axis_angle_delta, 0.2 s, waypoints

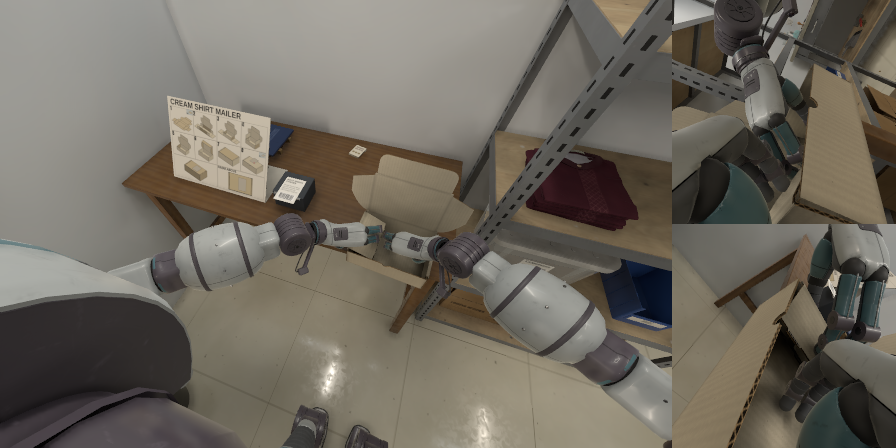R 583 -40 25, 46 -2 -89, 14 99 4, 70, tips 21 13 154, 30 104 155, 5 103 155. L 562 103 66, 64 -17 -75, -18 92 -36, 56, tips 21 -21 153, 30 -98 155, 6 -97 154. Base. Camera 98 25 756, 56 20 -80, 33 -94 0

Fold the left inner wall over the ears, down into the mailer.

right position: -0.2 -0.1 -1.5; rotation: 0.77 0.63 0.13 1.1; gripper: 5.5; thumb: 1.2 0.8 0.0; index: 0.1 -0.4 0.0; middle: 0.0 0.0 0.0
left position: 0.5 0.1 -1.0; rotation: 0.94 0.22 -0.27 9.4; gripper: 4.9; thumb: 0.0 -0.5 0.0; index: 0.0 0.4 0.0; middle: 0.0 0.2 0.0
base: 0.0 0.0 0.0
